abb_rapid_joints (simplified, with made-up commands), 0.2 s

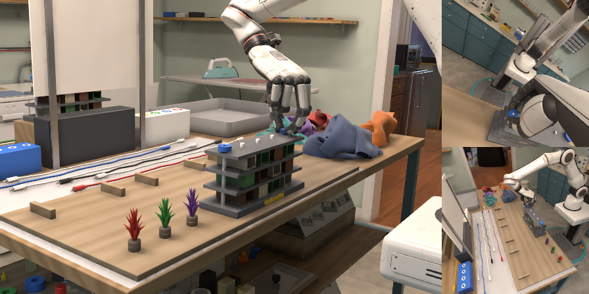R joints 7 30 81 -51 139 130, 522 -71 1010, -4 0 -100, -98 18 3, 15, tips 20 47 176, 34 82 177, 8 85 177, -15 61 79, -31 59 72. Torso joints 499. Base. Camera -74 975 1233, 59 -78 -23, -79 -61 3
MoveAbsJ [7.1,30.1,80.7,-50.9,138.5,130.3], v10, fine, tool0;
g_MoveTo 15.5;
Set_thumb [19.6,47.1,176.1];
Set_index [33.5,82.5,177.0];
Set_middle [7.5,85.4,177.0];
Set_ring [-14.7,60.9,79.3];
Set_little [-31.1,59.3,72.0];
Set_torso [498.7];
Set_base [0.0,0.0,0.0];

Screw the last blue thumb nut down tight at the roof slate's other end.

MoveAbsJ [7.4,30.2,80.9,-50.4,138.5,130.9], v20, fine, tool0;
g_MoveTo 2.4;
Set_thumb [19.6,46.1,176.1];
Set_index [33.5,83.5,177.0];
Set_middle [7.5,86.4,177.0];
Set_ring [-15.1,61.4,78.6];
Set_little [-30.3,58.9,72.5];
Set_base [-0.1,0.0,0.0];
